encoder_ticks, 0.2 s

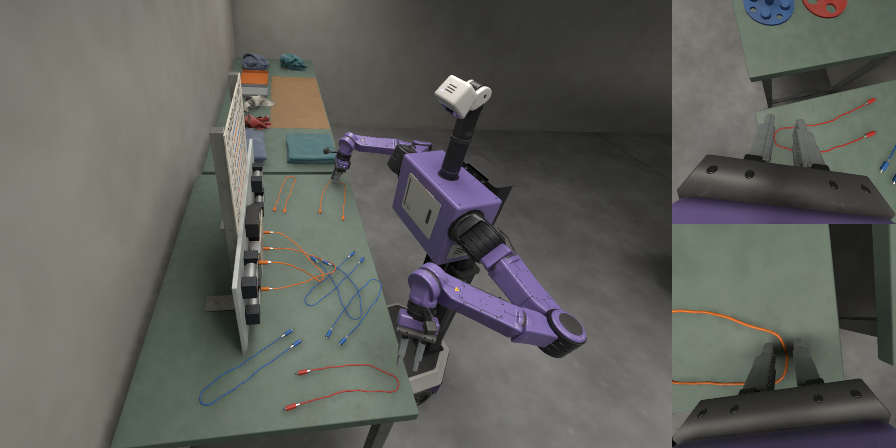R joints 108 146 71 122 49 91 -38, 209 -593 21, 24 -5 -97, -20 -98 0, 28. L joints 136 102 54 137 -76 -128 -48, 395 447 164, 30 44 -85, 82 -57 0, 28. Torso joints 742. Base. Camera 771 780 954, -31 -71 -64, -94 33 8
3274,3709,2855,3431,2601,3085,1619,28,3594,3210,2659,3608,1178,590,1500,28,742,0,0,2048

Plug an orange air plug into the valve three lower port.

3242,3707,2924,3452,2632,3124,1612,28,3594,3211,2658,3608,1177,590,1500,28,742,0,0,2048
